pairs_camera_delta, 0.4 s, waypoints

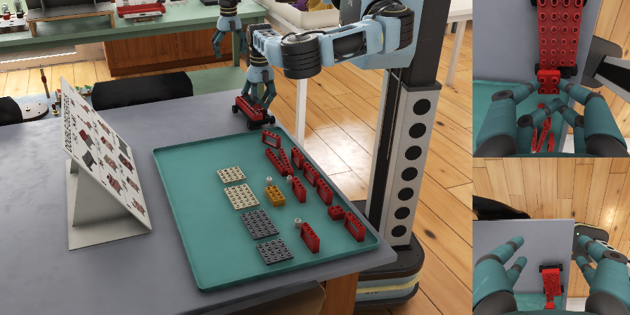R -22 -388 1761, 3 85 52, 95 -18 24, 80, tips 19 -48 131, 19 48 131, -19 48 131, -19 -48 131. L 77 -172 1534, 4 86 52, 92 -23 31, 18, tips 19 14 130, 19 -21 131, -19 6 126, -19 9 133. Base. Camera 1510, -3 -85 -52

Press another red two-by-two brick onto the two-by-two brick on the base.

R: position x=+0 y=+0 z=+0 rotation rx=+0.1 ry=+0.0 rz=+0.0 grip=+1 index index_x=+0 index_y=+1 index_z=+0 middle middle_x=+0 middle_y=+0 middle_z=+0 ring ring_x=+0 ring_y=-1 ring_z=+0 | L: position x=+0 y=+8 z=+5 rotation rx=+0.5 ry=+0.0 rz=+0.4 grip=-15 thumb thumb_x=+0 thumb_y=-22 thumb_z=-11 index index_x=+0 index_y=+36 index_z=-18 middle middle_x=+0 middle_y=+23 middle_z=-18 ring ring_x=+0 ring_y=-36 ring_z=-25 | base forward=+0 left=+0 turn_left=+0.0
